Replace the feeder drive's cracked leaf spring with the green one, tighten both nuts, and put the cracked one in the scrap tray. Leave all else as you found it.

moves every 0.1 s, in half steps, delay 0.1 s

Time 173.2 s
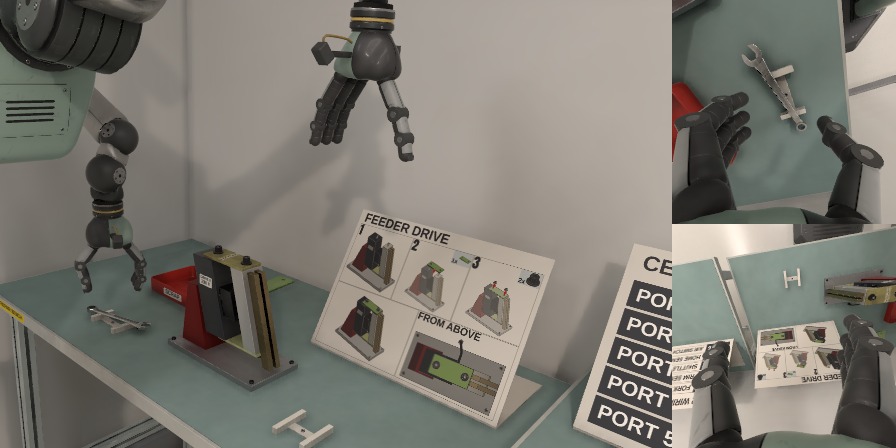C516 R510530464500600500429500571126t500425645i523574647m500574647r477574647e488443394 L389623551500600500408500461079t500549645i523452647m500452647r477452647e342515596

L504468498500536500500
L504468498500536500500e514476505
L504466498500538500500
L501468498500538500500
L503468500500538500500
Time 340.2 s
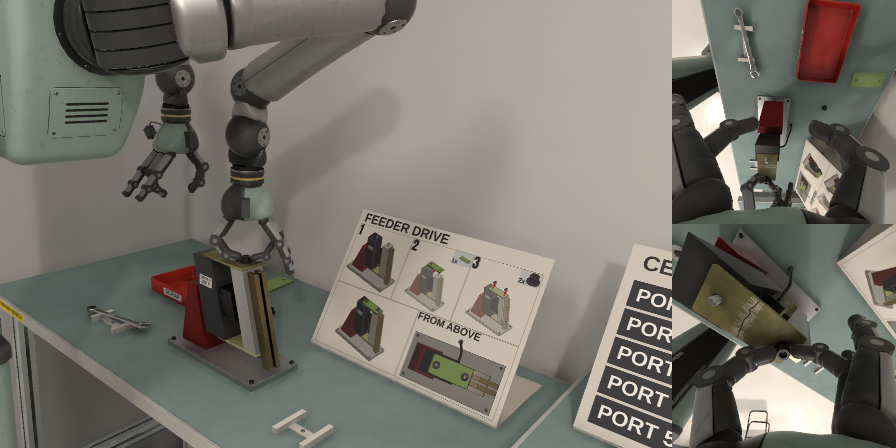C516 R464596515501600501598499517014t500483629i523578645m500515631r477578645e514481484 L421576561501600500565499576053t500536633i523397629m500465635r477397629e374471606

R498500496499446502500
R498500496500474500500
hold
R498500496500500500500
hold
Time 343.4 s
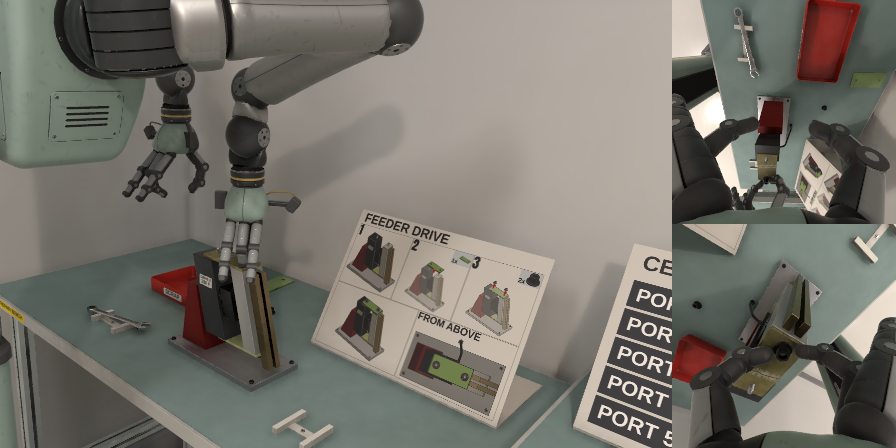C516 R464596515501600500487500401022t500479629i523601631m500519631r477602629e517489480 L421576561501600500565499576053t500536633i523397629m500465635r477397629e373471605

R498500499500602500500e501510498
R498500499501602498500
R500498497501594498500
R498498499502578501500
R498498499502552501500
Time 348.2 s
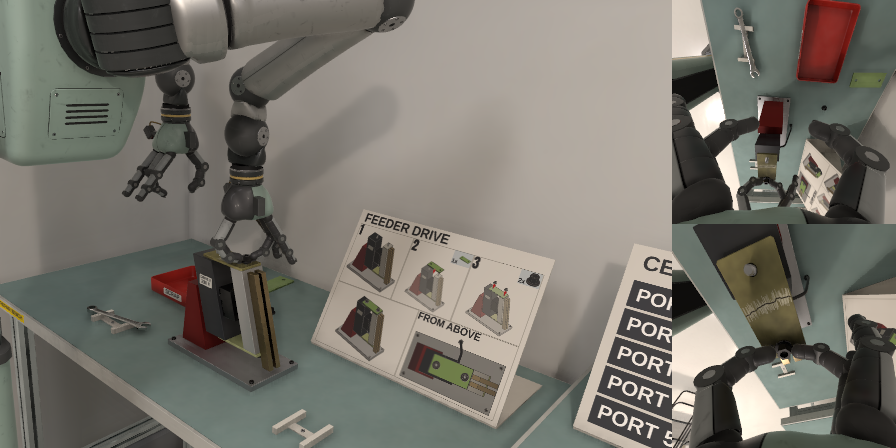C516 R463596515501600500583499556016t500482629i523578645m500516631r477584643e513480484 L421576561501600500565499576053t500536633i523397629m500465635r477397629e374471606

Rt500497500i500505498m500504500r500503498
Rm500504500
Ri500507496m500503500r500506496
Ri500512493m500501500r500512492
R498498499500508500500i500516490m500499500r500511493
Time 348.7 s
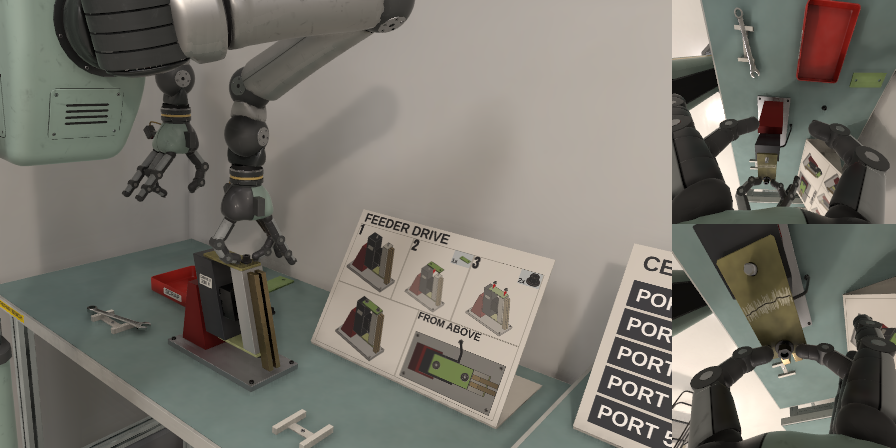C516 R463596515501600500583499556023t500480629i523583643m500520631r477585643e513480484 L421576561501600500565499576053t500536633i523397629m500465635r477397629e374471606

R498500499500530500500i500513491r500514490
R500500500502556501500i500510492
R500500500502580501500i500506495r500508493
R500500497500596500500i500505496r500504497
R498500496501602498500r500504496e504514495
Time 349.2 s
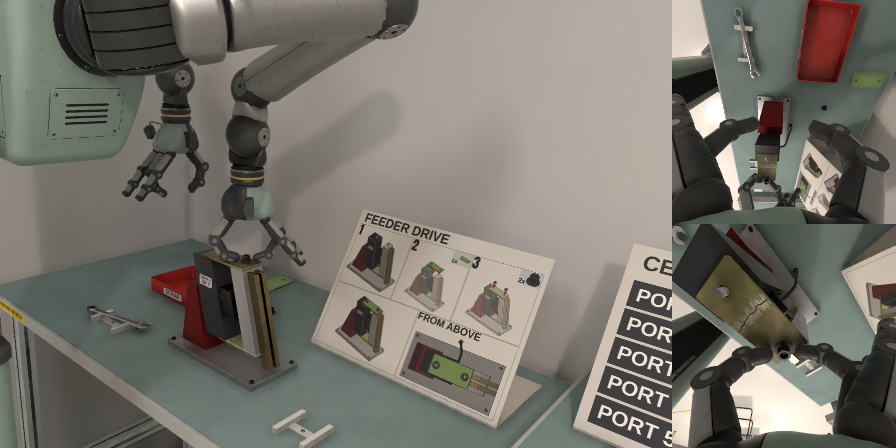C516 R463596515501600500599499511022t500479629i523601631m500519631r477598633e514482483 L421576561501600500565499576053t500536633i523397629m500465635r477397629e374471606

R500498497501602498500r500504496
R500498497500602500500
R498498499502602501500
R500500497501602498500e505512496
R500500497501602498500
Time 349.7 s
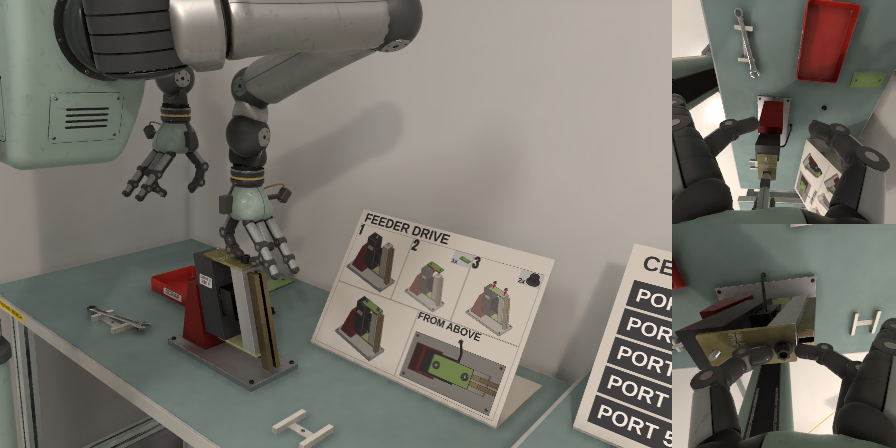C516 R464596515501600500566500425022t500479629i523603629m500519631r477603629e516487481 L421576561501600500565499576053t500536633i523397629m500465635r477397629e373471605

R498500499500600500500
R498498499500602500500
R497498498501602498500e504510495
R498500496501602498500 Le504500501
R497498498502602501500
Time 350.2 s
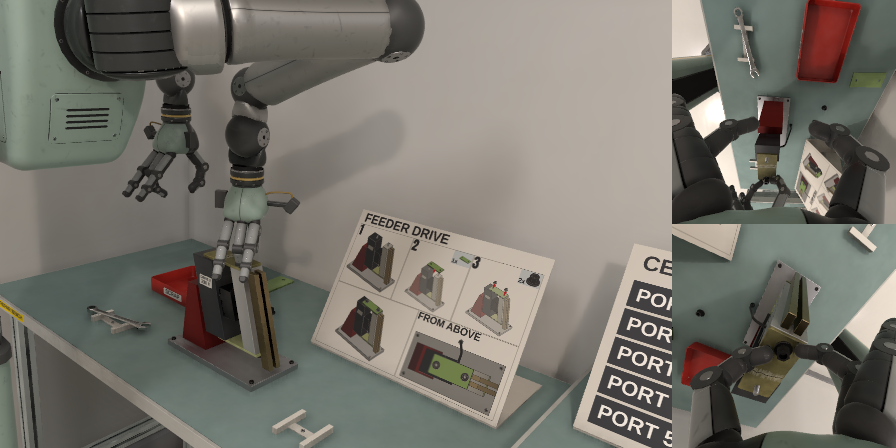C516 R464596515501600500477500403022t500479629i523603629m500519631r477603629e517490480 L421577561501600500565499576053t500536633i523397629m500465635r477397629e373472605

R498498499502602501500
R500502497500602500500
R498498499501594498500
R497498498501576498500
R498498499500552500500
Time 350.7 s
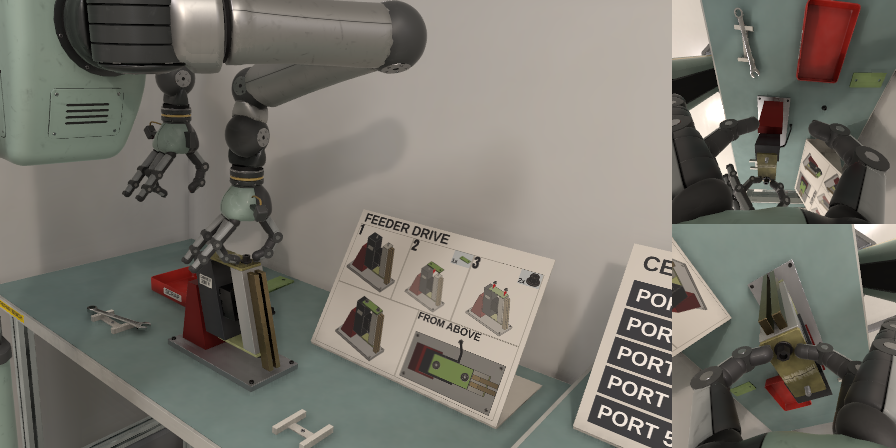C516 R463596515501600500409501459022t500479629i523603629m500519631r477603629e518494478 L422576561501600500565499576053t500536633i523397629m500465635r477397629e374471606

R500498500500526500500
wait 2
Rt500501500m500499500
Rt500505500m500495500
hold
Rm500495500
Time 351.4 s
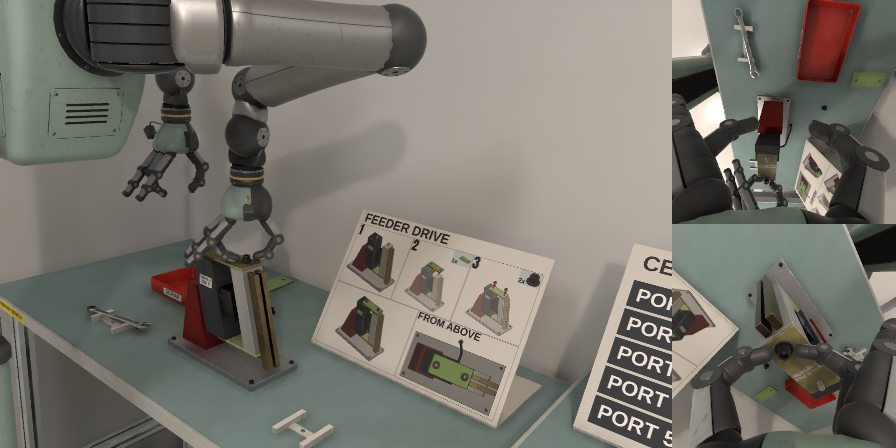C516 R463596515501600500403501476020t500480629i523603629m500518631r477603629e518495478 L421576561501600500565499576053t500536633i523397629m500465635r477397629e374471606

Rt500504500m500499500
Rt500500499m500496498r500499501
Rt500505497i500498502m500489494r500497503
Rt500506495i500494505m500486492r500494505
R498500499500498500500t500506496i500493506m500488494r500494505
R500500497500482500500t500507495i500493505m500487493r500494505e499492502
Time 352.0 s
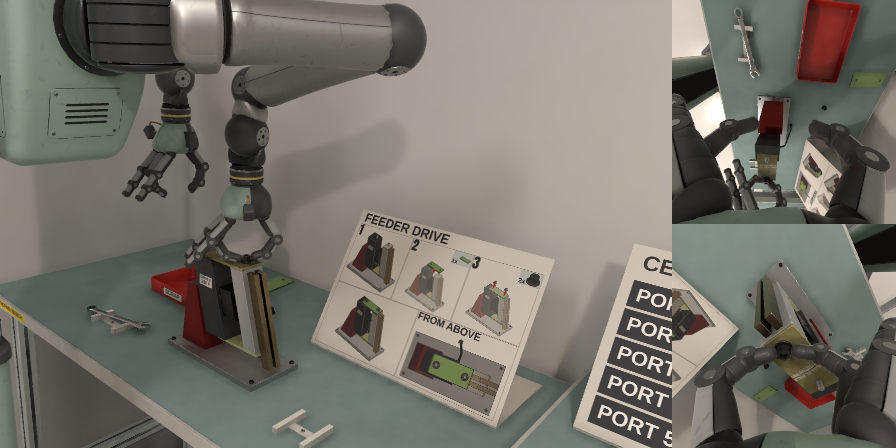C516 R463596515501600500403501476014t500483629i523601631m500515631r477600631e518495478 L421576561501600500565499576053t500536633i523397629m500465635r477397629e374471606

R500500497500458500500t500508496i500494505m500486493r500494505
R500500497500432500500t500508495i500495504r500493505
R500500497500410500500t500509495i500493504m500485492r500493505
R500498497500400500500i500496503r500493504e498486503
R500498497498398499500i500497502r500493504
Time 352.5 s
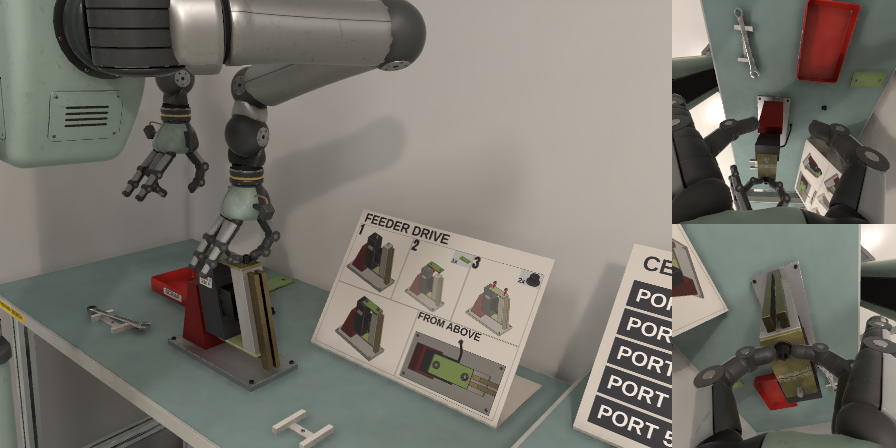C516 R463596515501600500425501434014t500483629i523591638m500515631r477591638e518493479 L421576561501600500565499576053t500536633i523397629m500465635r477397629e373471606

R500498497498398499500t500508495i500495503m500486493r500494503
R500498497499396502500i500498501m500487493r500494503
R500498497499398502500i500498501r500494503e498484503
R501500498500398500500i500498501r500494503
R500500497500400500500t500507496m500488494
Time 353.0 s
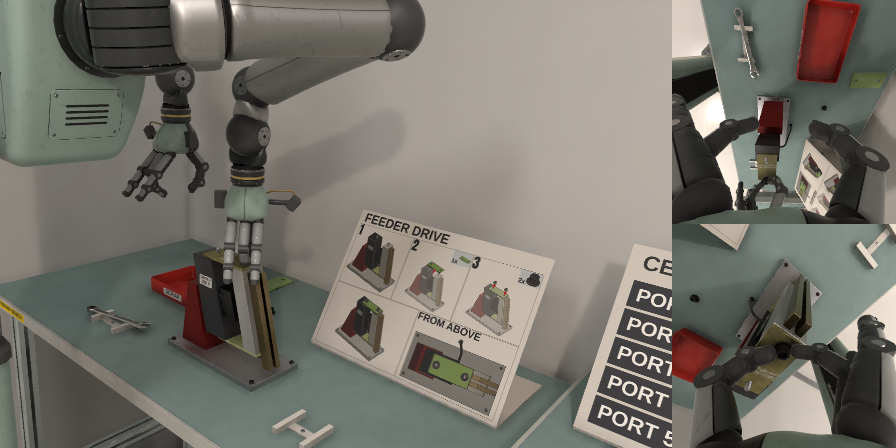C516 R464596515501600500512499401014t500482629i523586641m500514631r477582643e517489480 L421576561501600500565499576053t500536633i523397629m500465635r477397629e374471606

R500498497500400500500i500497502m500489494
R498498499500398500500i500497501e494482508
R497498498500396500500i500498501
R497498498500400500500
R498500496500398500500i500498501
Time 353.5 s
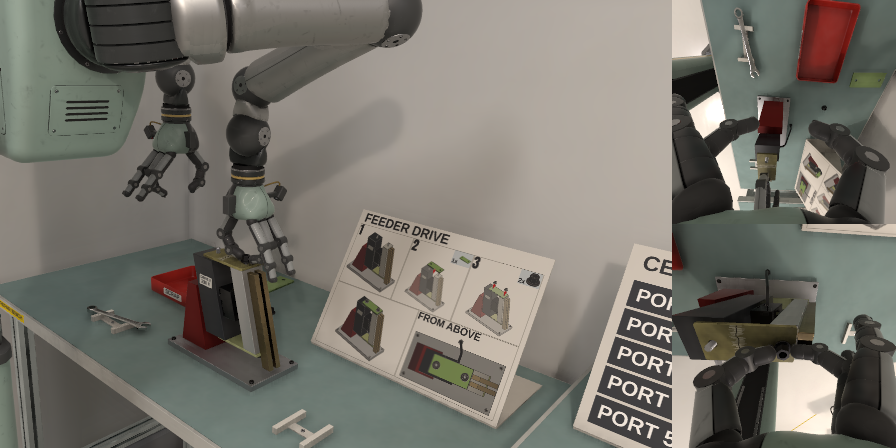C516 R464596515501600500588499452014t500482629i523582643m500514631r477578645e516485482 L422576561501600500565499576053t500536633i523397629m500465635r477397629e374471606

R498500496500400500500
R500500497498398499500e491482508
R500500497498414499500
R498500496500432500500
R499500494500462500500
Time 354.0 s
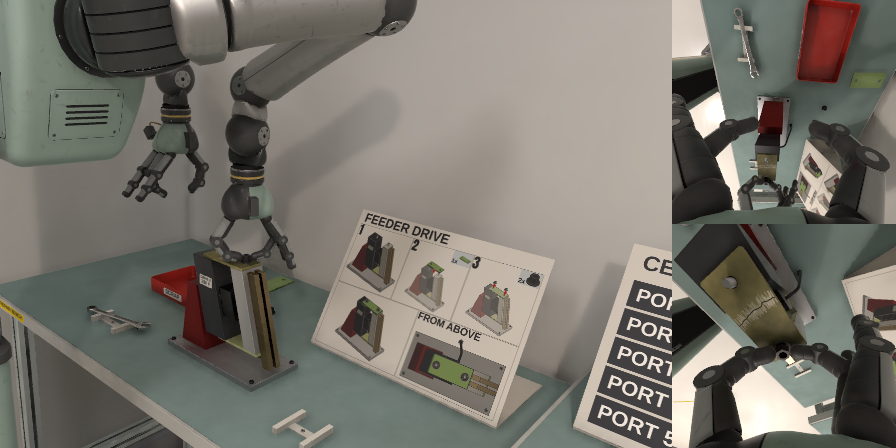C516 R464596516501600500591499541014t500482629i523581644m500514631r477578645e514481483 L421576561501600500565499576053t500536633i523397629m500465635r477397629e373471606

R501500496500486500500
hold
hold
Rt500508495i500499500m500488494
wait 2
Rt500505498m500493497
Rt500501500m500499500
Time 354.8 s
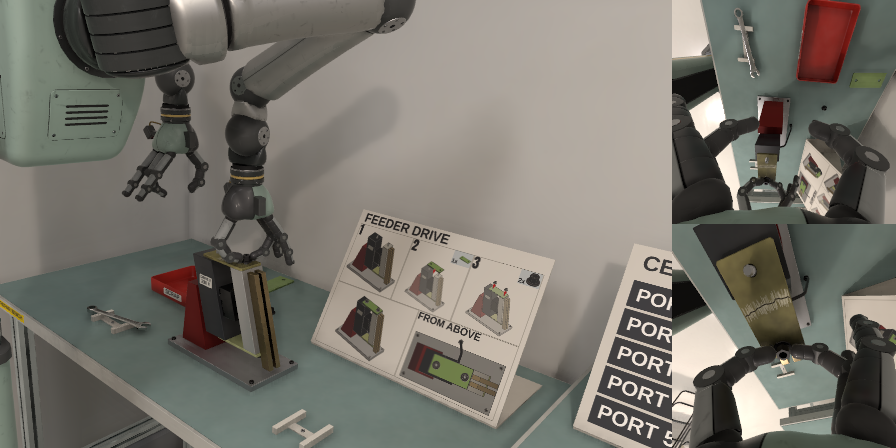C516 R464595516501600500583499556014t500482629i523579644m500514631r477578645e514481484 L421576561501600500565499576053t500536633i523397629m500465635r477397629e373471606

Rt500499500m500501500
hold
Rt500498500m500502500
Rt500498500
Rt500496500m500503500
Rt500498500i500510495m500503500r500510495
Ri500516491r500514492
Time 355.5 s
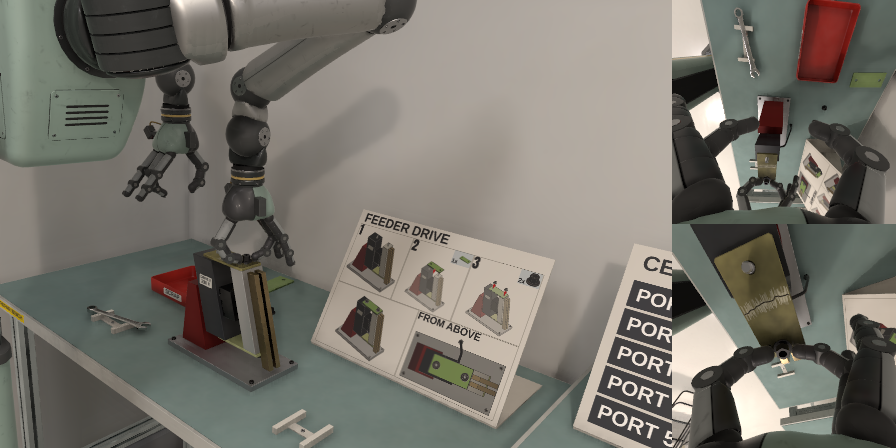C516 R464596515501600500583499556019t500480629i523579644m500517631r477578645e514481483 L422576561501600500565499576053t500536633i523397629m500465635r477397629e373471606

Ri500516490r500517489
R498498499500508500500i500511492r500513491
R497498498500530500500i500508493r500511492
R497498498500556500500i500507494
R500498497502580501500r500505496
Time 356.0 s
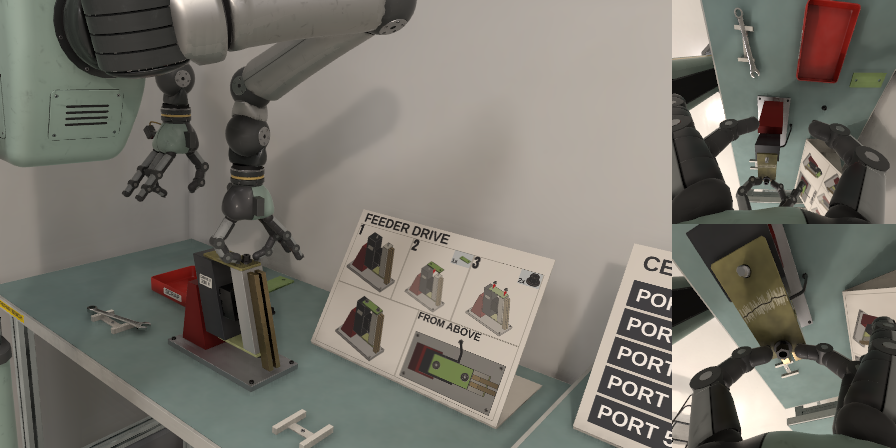C516 R464596515501600500588499547022t500479629i523597633m500519631r477597634e514481483 L421576561501600500565499576053t500536633i523397629m500465635r477397629e373471606

R500500497502594501500e505512494
R500500497501600498500r500502498
R498498499501602498500
R497498498500602500500
R498498496500602500500
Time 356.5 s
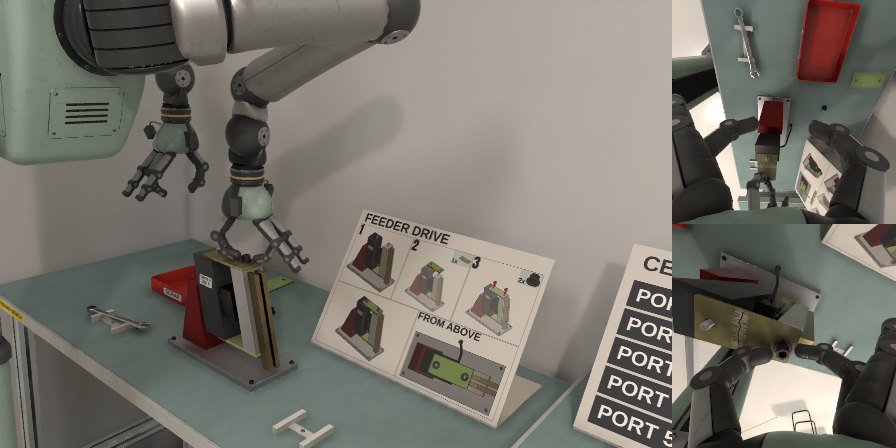C516 R464596515501600500593499464022t500479629i523602629m500519631r477602629e515485482 L421576561501600500565499576053t500536633i523397629m500465635r477397629e374471606

R500498497501602498500e504512495
R498500499503602500500
R497498500502602501500
R498498499500602500500e502510497
R498500499500602500500
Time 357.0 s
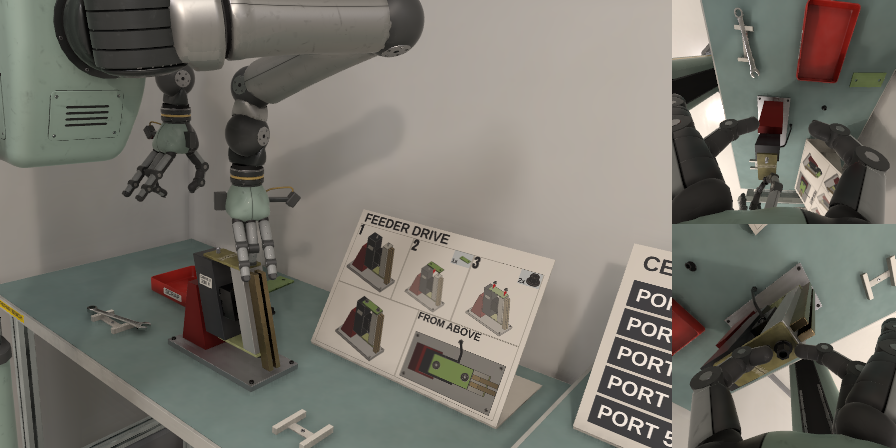C516 R463595515501600500524500403022t500479629i523602629m500519631r477602629e517489480 L421576561501600500565499576053t500536633i523397629m500465635r477397629e373471606

R498500499501600498500
R498500499501602498500
R498500499500604500500e502512497
R498498499502602501500
R500498497503592500500
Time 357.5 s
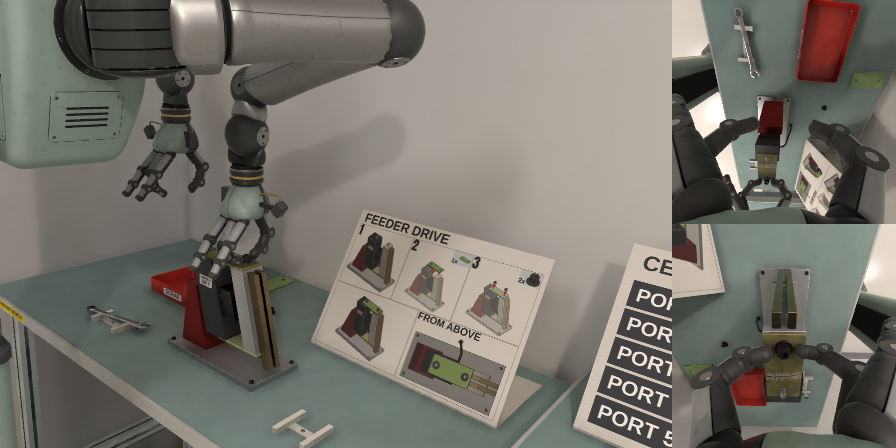C516 R463596515501600499434500425022t500479629i523602629m500519631r477602629e517492479 L421576561501600500565499576053t500536633i523397629m500465635r477397629e373471605

R500498497500576500500
R498498499500554500500e499490504
R498498499500528500500
hold
R498502496
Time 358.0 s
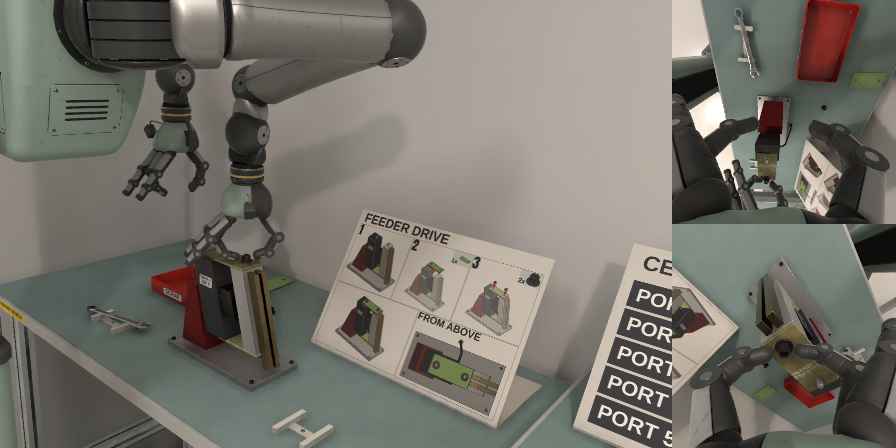C516 R463595515501600500403501476022t500479629i523602629m500519631r477602629e518492479 L422576561501600500565499576053t500536633i523397629m500465635r477397629e374470606

hold
Rt500503500m500497500
Rt500505500m500495500
Rt500505500m500495500
Rt500504500m500495500
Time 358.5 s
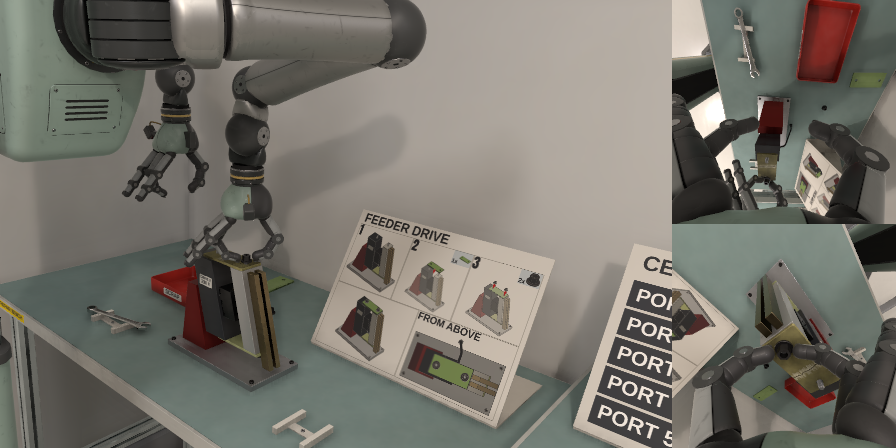C516 R463595515501600500403500476017t500481629i523602629m500516631r477602629e518493479 L421576561501600500565499576053t500536633i523397629m500465635r477397629e374471606

Rt500503500m500499500
Rt500501498i500499501m500494497r500499501
Rt500506496i500495504m500487493r500496504
Rt500509493i500494505m500483489r500494505
R500500497500492500500t500509494i500494505m500484490r500494505
R500500497500470500500i500494505m500484491r500494505
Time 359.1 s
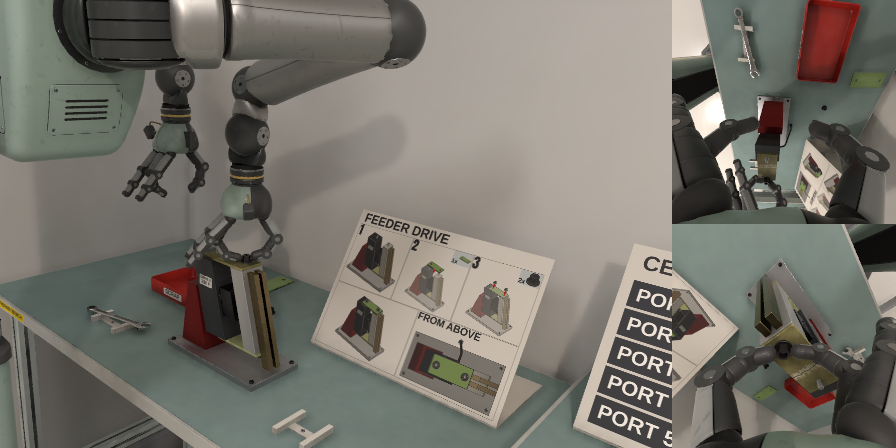C516 R463595515501600500403500475014t500483629i523598633m500515631r477598633e518493479 L421576561501600500565499576053t500536633i523397629m500465635r477397629e374471606

R500498497500444500500t500509495i500493505r500494505
R498498499500420500500i500493505m500485492r500493505
R498498499500404500500t500508495i500493504e497484508
R498498499500400500500i500493504 Le503500500
R498498499500396500500t500508495i500493504m500486492r500496503
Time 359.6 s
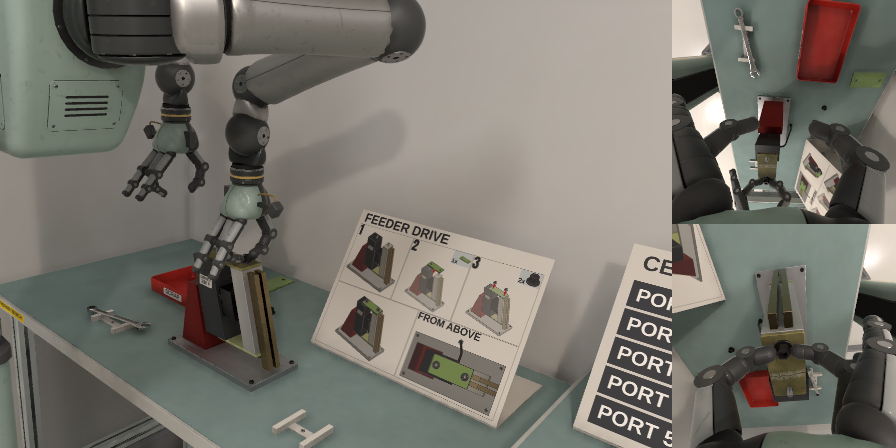C516 R463595515500600500439500421014t500483629i523588640m500515631r477589639e517491479 L422576561501600500565499576053t500536633i523397629m500465635r477397629e374470606

R500498497500398500500t500507496i500493504m500487493r500495503e496484505
R500498497498400499500i500493503 Le500500500
R500498497498396499500r500499500
R500498497500396500500i500496501m500488494r500499500
R500500497500398500500r500498501e496484505
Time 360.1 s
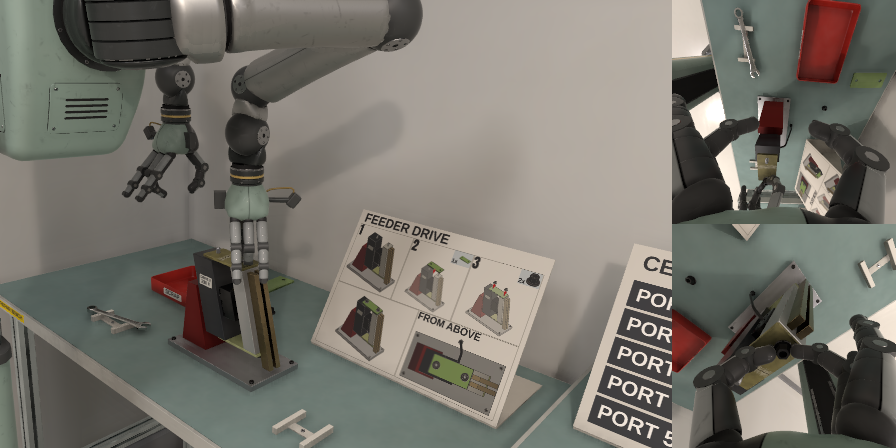C516 R464595515501600499530499405014t500482629i523579644m500514631r477585642e516487481 L421576561501600500565499576053t500536633i523397629m500465635r477397629e374471606

R500500497500398500500r500496502
R500500497500398500500
R500500497500398500500
R500500497498398499500r500497501e492484507
R498500496498398499500
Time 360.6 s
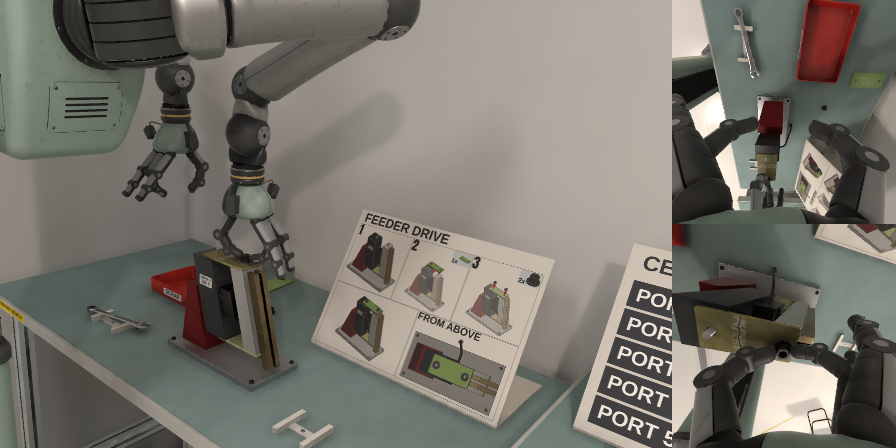C516 R464595515501600500595499470014t500482629i523577645m500514631r477581644e515483482 L421576561501600500565499576053t500536633i523397629m500465635r477397629e374471606

R498500496500398500500
R500500497499404502500r500498501e495484506
R500500497499422502500
R500500497500446500500
R500500497500474500500
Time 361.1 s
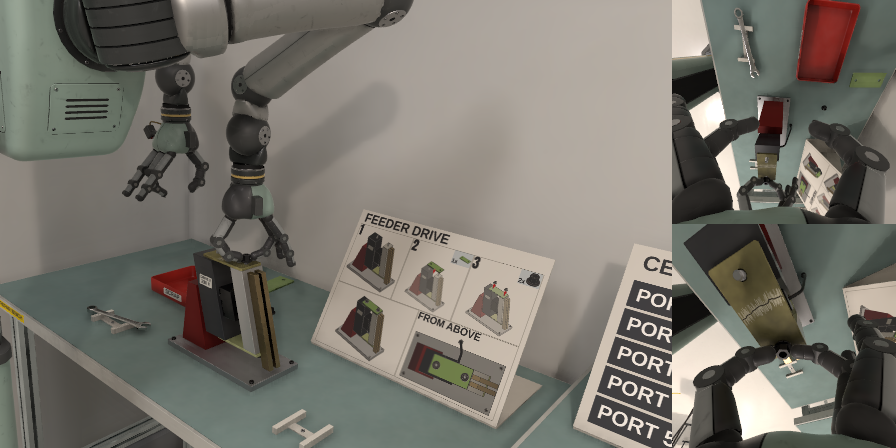C516 R464595515501600500587499550014t500482629i523577645m500514631r477578645e513478484 L421576561501600500565499576053t500536633i523397629m500465635r477397629e374471606

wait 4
Rt500505498m500493497
Rt500501500m500499500
Rt500499500m500501500
hold
Rt500498500m500502500
Rt500498500
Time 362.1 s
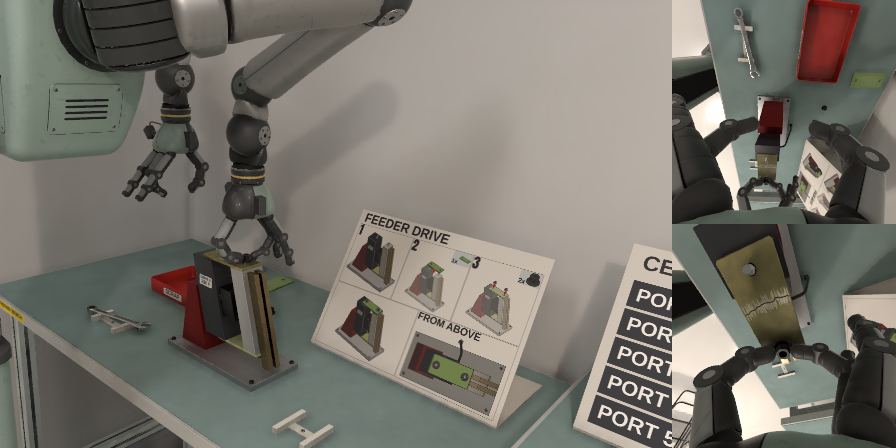C516 R464595515501600500583500556016t500482629i523577645m500515631r477578645e513478484 L421576561501600500565499576053t500536633i523397629m500465635r477397629e374471606

Rt500497500i500503499m500504500r500503499
Ri500513493r500513493
Rt500499500i500515492r500518489
Ri500518489r500517489
R500498497500508500500i500513491r500513491
R500498497501530498500i500510493r500509493
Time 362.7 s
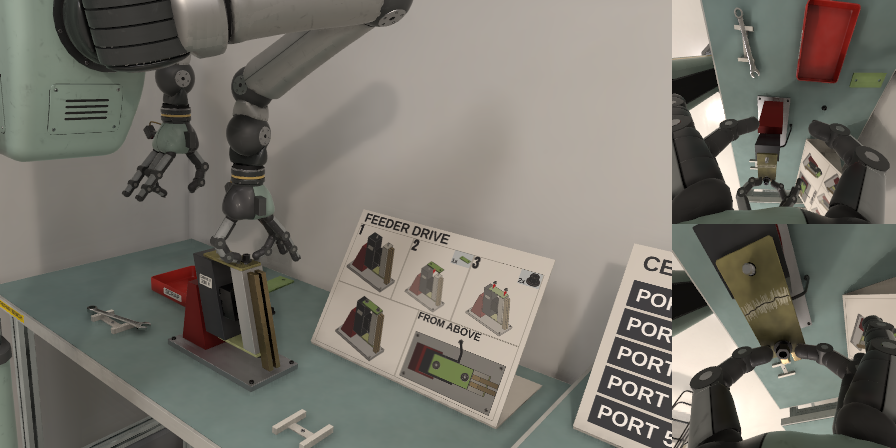C516 R464595515500600500583500556022t500479629i523592637m500519631r477593637e513478484 L421576561501600500565499576053t500536633i523397629m500465635r477397629e374471606

R498498496501556498500i500506495
R497500498500580500500
R498500499502596501500i500501499r500503498
R498500496502600501500e505514494
R498500496500600500500i500502498r500502498
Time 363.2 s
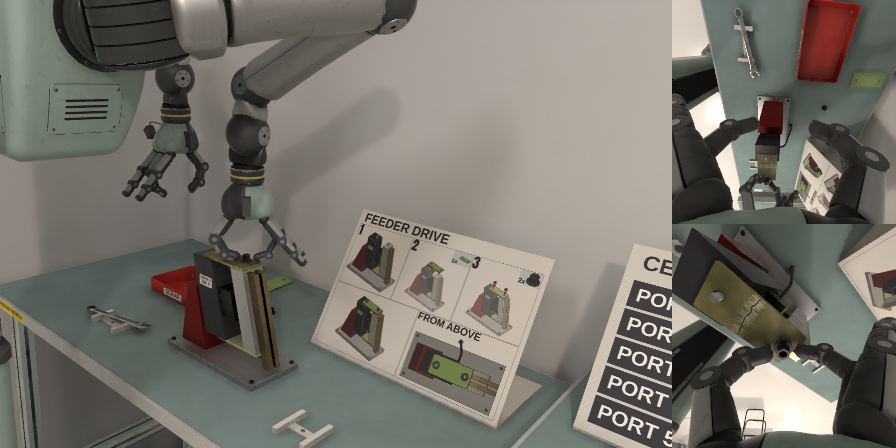C516 R464595515501600500600499501022t500479629i523599632m500519631r477600631e514481483 L421576561501600500565499576053t500536633i523397629m500465635r477397629e374471606

R498500499500602500500i500504497
R498500499501602498500
R498498499501600498500
R497498498500602500500i500501499e504512495
R498498499500604500500
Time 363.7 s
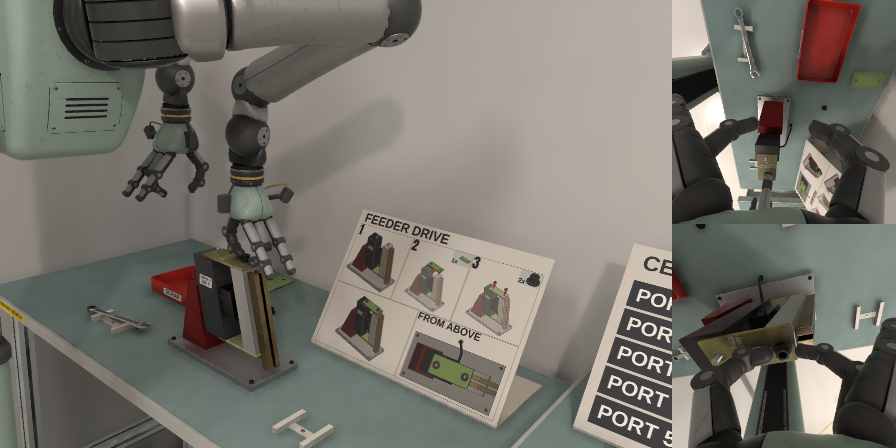C516 R464596515501600500559499419022t500479629i523602629m500519631r477603629e516486482 L421576561501600500565499576053t500536633i523397629m500465635r477397629e374471606

R498498499501604498500
R498498499501602498500
R498498499503600500500e504510495
R501500498502602501500
R500500497500602500500
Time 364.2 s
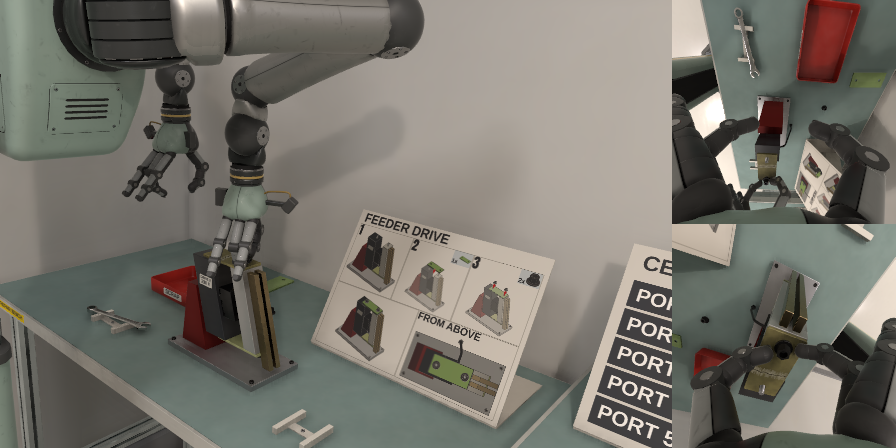C516 R463595515501600500468500405022t500479629i523602629m500519631r477603629e517489480 L421576561501600500565499576053t500536633i523397629m500465635r477397629e374470606

R500500497500602500500
R498498499501594498500e501510498
R498498499501580498500 Le497504498
R496500499500554500500e500504500
R497500498500526500500 Le497506498
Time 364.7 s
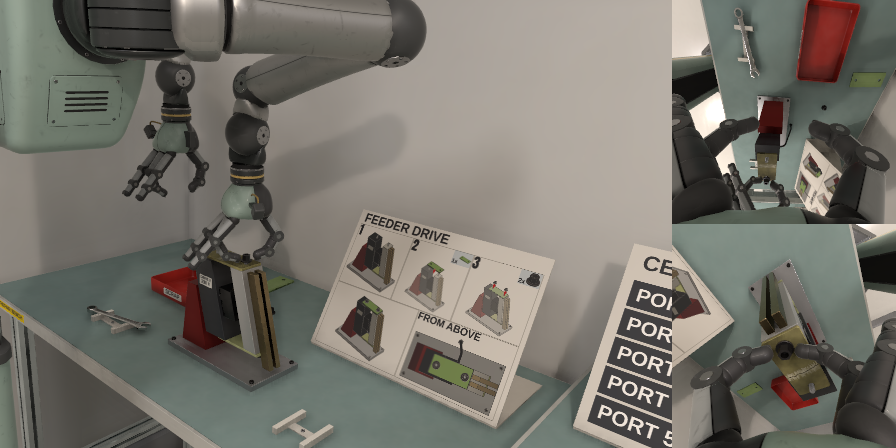C516 R463595515501600500406501465022t500479629i523602629m500519631r477603629e518493479 L422576561501600500565499576053t500536633i523397629m500465635r477397629e375470606

hold
hold
hold
hold
Rt500501500m500498500
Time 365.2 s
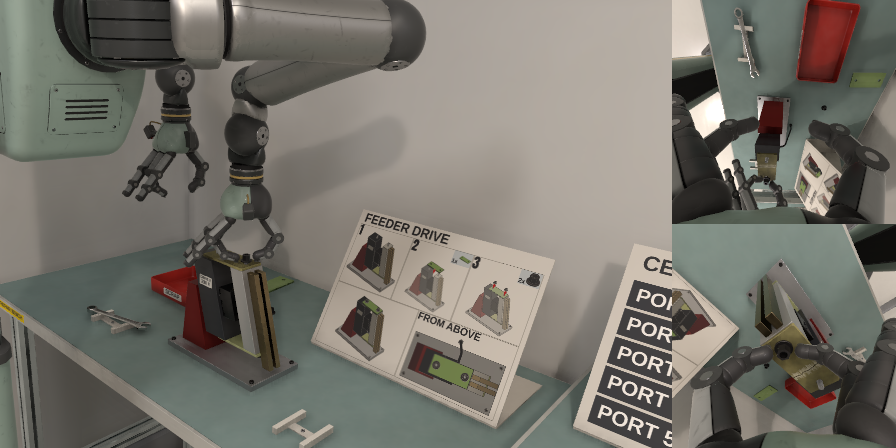C516 R463595515501600500403501476022t500479629i523602629m500519631r477603629e518493479 L421576561501600500565499576053t500536633i523397629m500465635r477397629e374471606

Rt500505500m500495500
Rm500494500
Rm500494500
Rt500504500m500499500
Rt500502498i500499501m500494497r500499501
R500500497500498500500i500496503m500494496r500496503
R500500497500482500500t500503497i500495504m500493496r500495505
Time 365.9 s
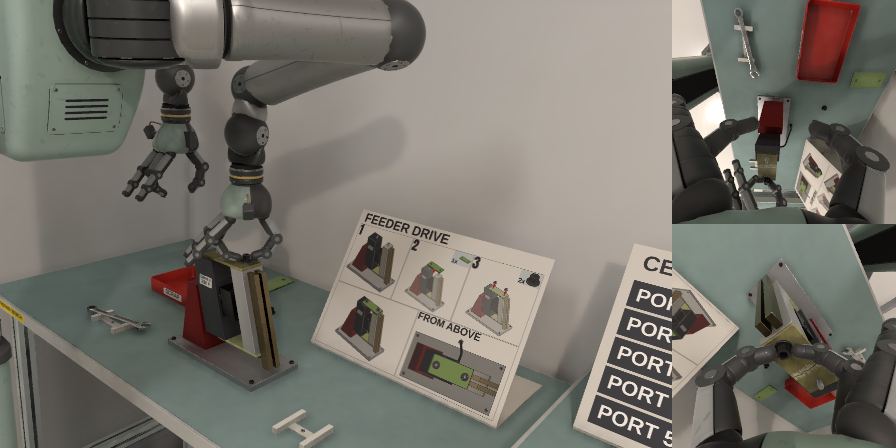C516 R463595515501600500403501476015t500483630i523602629m500515631r477602629e518493479 L421576561501600500565499576053t500536633i523397629m500465635r477397629e374471606

R500500497500458500500i500495504m500493497r500494505e499490502
R500498497500432500500t500504498i500495504r500494504
R500498497500410500500i500494504m500492497
R500500497499400502500t500505497i500494504m500491496r500495503
R500500497498400499500t500506497i500494504m500490496r500496503e497484508
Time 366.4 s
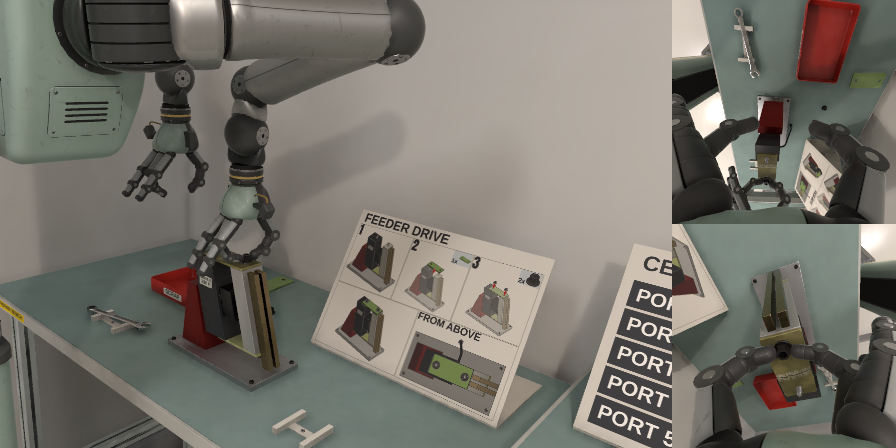C516 R463595515501600500426501433014t500482629i523595635m500515631r477594636e517491479 L421576561501600500565499576053t500536633i523397629m500465635r477397629e374471606

R500500497498400499500i500495503m500490495
R500500497500400500500t500507496i500495503m500489494r500496503
R500500497500398500500i500495503m500488494r500494504
R498500499500398500500t500508495i500495503m500487493r500493504e494482508
R498500499498396499500i500495503r500493504
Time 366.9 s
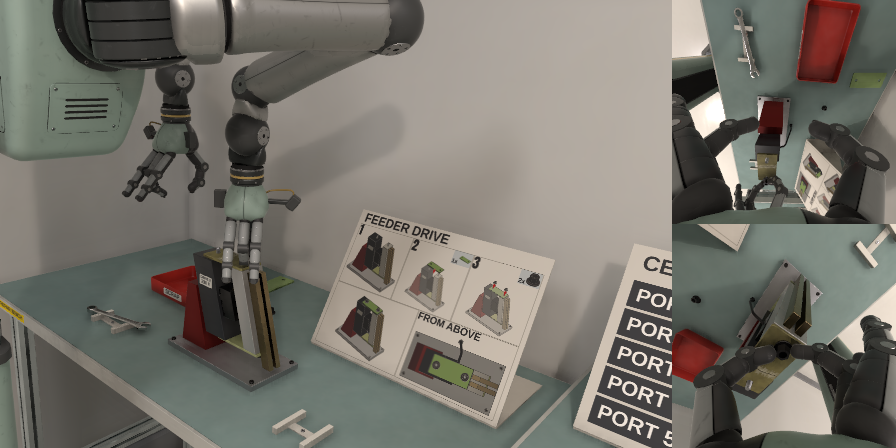C516 R463595515501600500511500401014t500482629i523587640m500514631r477589640e517488480 L421576561501600500565499576053t500536633i523397629m500465635r477397629e374471606

R498500499498400499500i500494503r500494503
R500498497499400502500i500494503r500495502
R500498497499400502500t500508496r500496502
R500500497500396500500r500497501e494482508
R498500499500398500500i500498501r500498501
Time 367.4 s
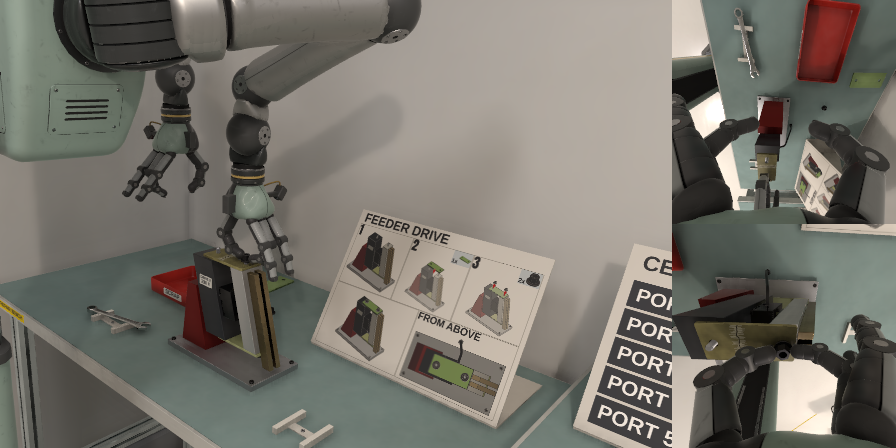C516 R464595515501600500588499452014t500482629i523580644m500514631r477580644e515484482 L421576561501600500565499576053t500536633i523397629m500465635r477397629e374471606

R498498499500398500500m500488494
R498496499500400500500
R497496498500414500500
R498494496500432500500t500507496
R498494496500460500500m500489494e495486504
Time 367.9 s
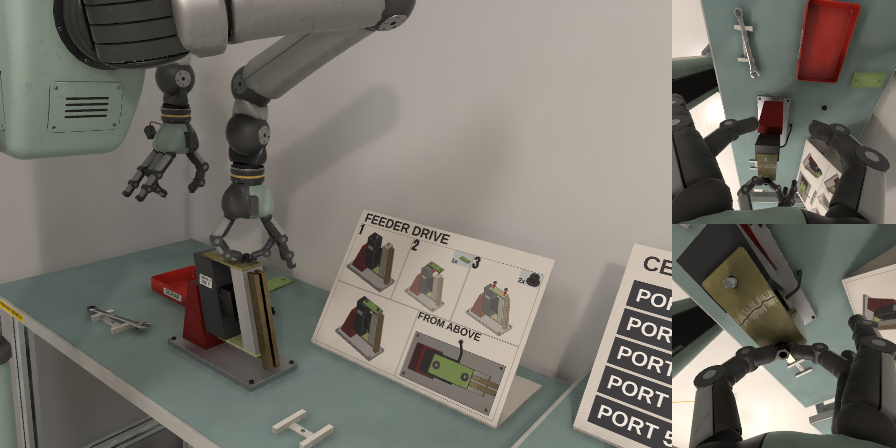C516 R464595515501600500592499540014t500483629i523578645m500515631r477578645e513479484 L422576561501600500565499576053t500536633i523397629m500465635r477397629e374470606

R498496496500486500500t500506496
hold
Rm500490494
hold
Rt500505497
hold
hold
R500498497500500500500
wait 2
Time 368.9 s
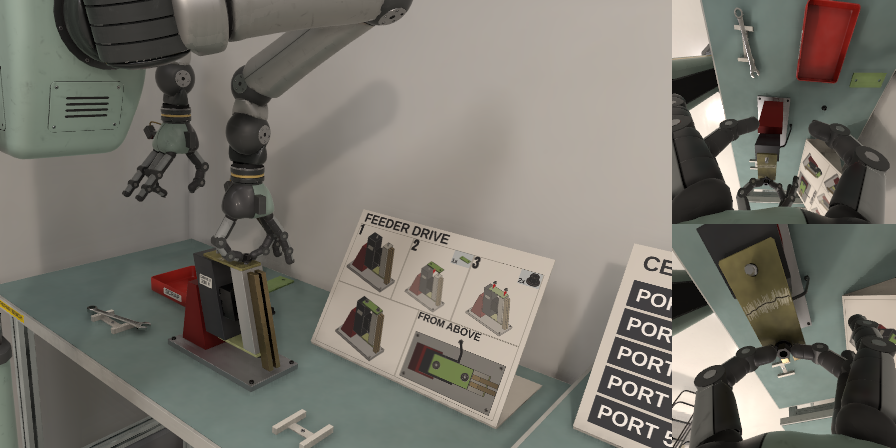C516 R464595515500600500583500556014t500483629i523578645m500515632r477578645e513478485 L421576561501600500565499576053t500536633i523397629m500465635r477397629e374470606

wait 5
Rt500504498m500492496
Rt500501499m500497498
Rt500499500m500501500
hold
Rt500499500
R498500499t500498500i500504498m500503500r500505498
Rt500496500i500513493m500504499r500513493
Rt500497500i500517490r500514492
Ri500516490r500513492
Ri500512491r500513491
